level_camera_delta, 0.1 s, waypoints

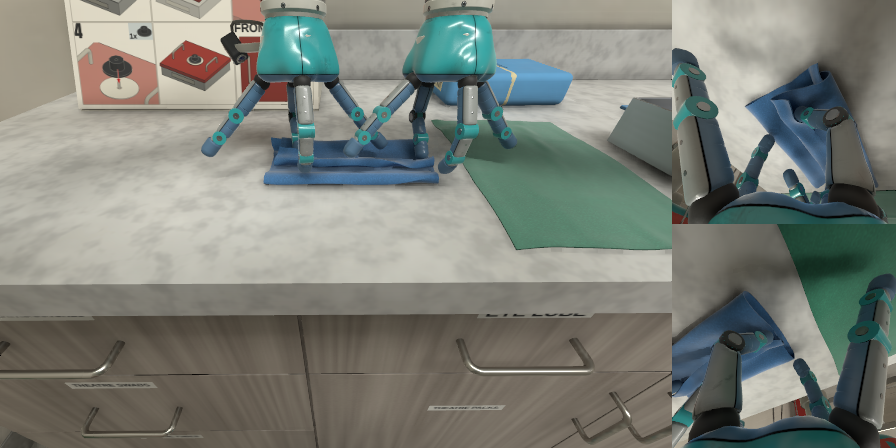R 109 145 299, 0 98 -20, 22 -19 -96, 37, tips 0 -25 123, 95 0 110, 0 25 123, -96 0 109. L -39 145 304, 0 98 -20, -23 19 95, 36, tips 0 25 123, 96 0 109, 0 -25 123, -94 0 111. Base. Head 0 39. Camera 167, 0 63 78, 100 0 0

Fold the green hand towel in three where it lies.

R500496494501500500501t500500500i500500500m500501500r500500500 L502498490501500500501t500500500i500500500m500499500r497500497 B500500500 E502499
